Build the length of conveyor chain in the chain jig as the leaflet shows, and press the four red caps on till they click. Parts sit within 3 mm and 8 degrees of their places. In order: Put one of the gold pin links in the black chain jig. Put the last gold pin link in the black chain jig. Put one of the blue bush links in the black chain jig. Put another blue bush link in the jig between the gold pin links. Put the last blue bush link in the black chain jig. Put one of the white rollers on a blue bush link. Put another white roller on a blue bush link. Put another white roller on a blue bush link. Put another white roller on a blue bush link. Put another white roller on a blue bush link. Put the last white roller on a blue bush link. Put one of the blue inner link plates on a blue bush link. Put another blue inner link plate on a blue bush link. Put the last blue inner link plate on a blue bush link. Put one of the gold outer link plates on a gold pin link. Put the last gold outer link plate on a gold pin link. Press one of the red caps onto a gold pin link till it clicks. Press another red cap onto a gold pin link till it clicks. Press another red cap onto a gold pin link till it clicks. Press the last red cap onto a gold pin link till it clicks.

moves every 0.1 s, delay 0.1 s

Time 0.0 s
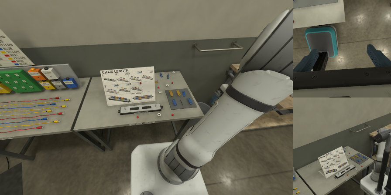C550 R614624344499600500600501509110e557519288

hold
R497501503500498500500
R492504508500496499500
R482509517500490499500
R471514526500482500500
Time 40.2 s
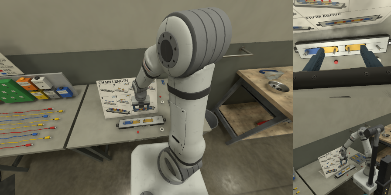C550 R497651350499600499599501511080e524520297

R557487531
R557487531
R556488532
R555489533
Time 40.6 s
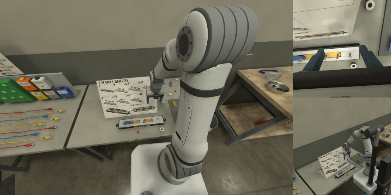C550 R520645362499600499599501511080e532520299

R554492535501502499500
R552496537501505499500
R543503540500511499500
R532509543500517499500
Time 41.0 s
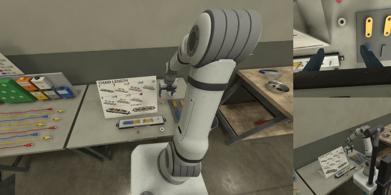C550 R543642379499600500600501504080e539524308

R519514551500524499500
R510516558500530499500
R504517563501535499500
R500517564501537499500
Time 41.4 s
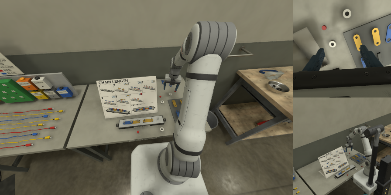C550 R548648401500600499594500465080e542535327

R497516563501539500500
R496516563501539500500
R495517563501539500500
R494519562501537500500
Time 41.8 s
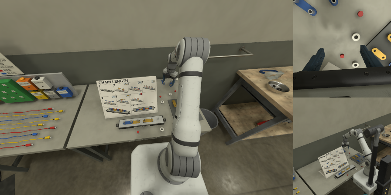C550 R547654427500600499562499421080e541552345

R494521559501533500500
R495523554501528500500
R496523543501521500500
R496523531501515500500
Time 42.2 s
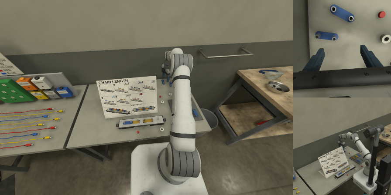C550 R546662446500600499529499404080e541577360

R497519518501509500500
R499514508501505500500
R500506503
hold
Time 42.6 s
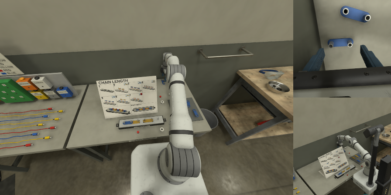C550 R545669453500600500517500401080e541587363

hold
hold
hold
R499505501500501500500
R499512502500501500491
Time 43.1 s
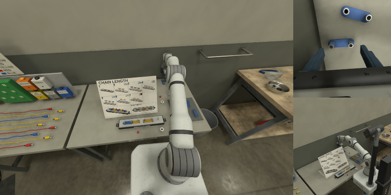C550 R545670453500600500516500401080e541587364

R499519502
R500522501
R500519500500501500500
R500512500
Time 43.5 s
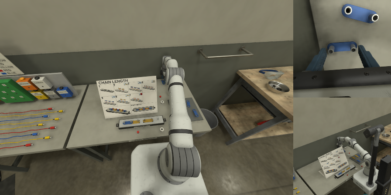C550 R545678454500600500516500401071e540593365

hold
hold
hold
R500500500500500500483
hold
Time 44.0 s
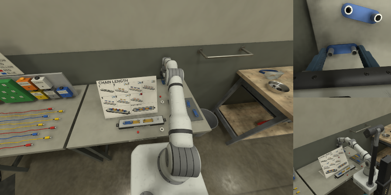C550 R545679454500600500515500401071e540593365

hold
hold
hold
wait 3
R500492500
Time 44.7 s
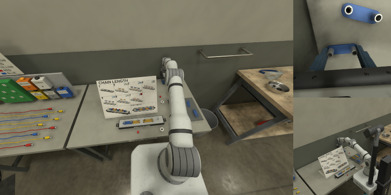C550 R545679454500600500515500401063e540594365

R500483499
R501471495
R503465487
R508462473
